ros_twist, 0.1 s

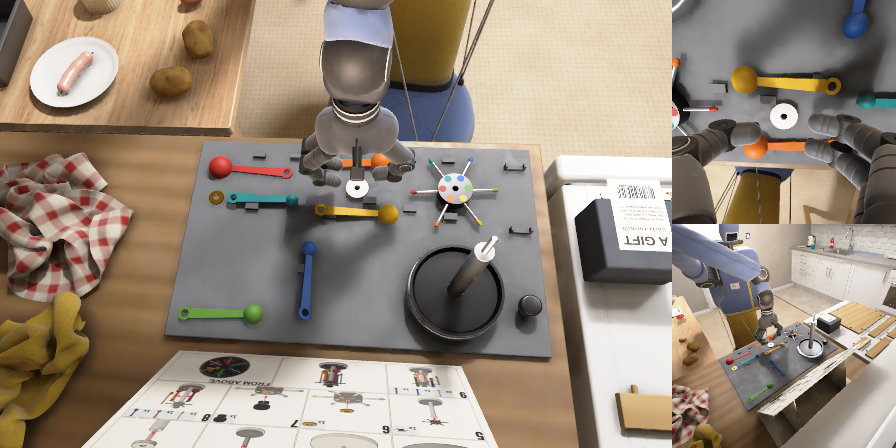R 692 -23 903, 0 0 -100, 14 -99 0, 47, tips 0 -35 159, 15 34 160, -15 34 160. Base. Camera 1040 47 1555, -37 -12 -92, -21 98 -5

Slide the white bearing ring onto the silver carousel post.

twist: {linear: {x: 0.005, y: 0.000, z: -0.094}, angular: {x: 0.00, y: 0.00, z: 0.00}}
gripper: {position: 0.047}
thumb: {thumb_x: 0.000, thumb_y: 0.000, thumb_z: 0.000}
index: {index_x: 0.000, index_y: 0.000, index_z: 0.000}
middle: {middle_x: 0.000, middle_y: 0.000, middle_z: 0.000}
cmd_vel: {linear: {x: 0.000, y: 0.000}, angular: {z: 0.00}}
